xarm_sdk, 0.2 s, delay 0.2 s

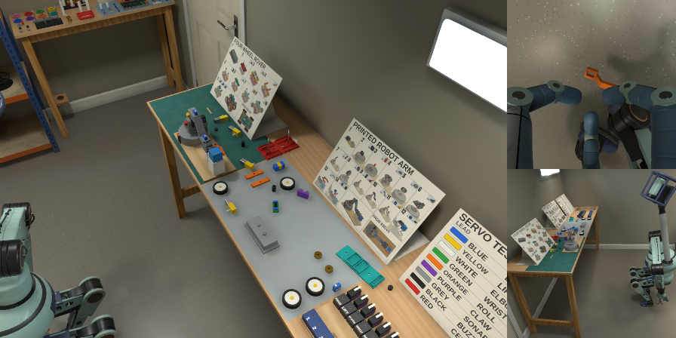R -138 166 152, -20 -20 -96, 98 -2 -20, 26, tips 0 -21 132, 18 11 133, -18 11 133. Base. Camera 358 -1071 2008, 34 63 -70, 88 -48 -1
arm.set_servo_cartesian([-137.5, 166.5, 151.5, -168.3, 11.7, 91.1])
arm.set_gripper_position(157)
arm.move_thumb(0.0, -20.9, 132.2)
arm.move_index(18.4, 10.8, 132.5)
arm.move_middle(-18.3, 10.5, 132.8)
base.move(0.0, 0.0, 0.0)

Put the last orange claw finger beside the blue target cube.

arm.set_servo_cartesian([-141.1, 162.4, 146.9, -167.6, 11.3, 93.9])
arm.move_thumb(0.0, -20.1, 132.3)
arm.move_index(18.5, 10.9, 132.5)
arm.move_middle(-18.3, 10.6, 132.7)
base.move(0.1, -0.2, 0.0)
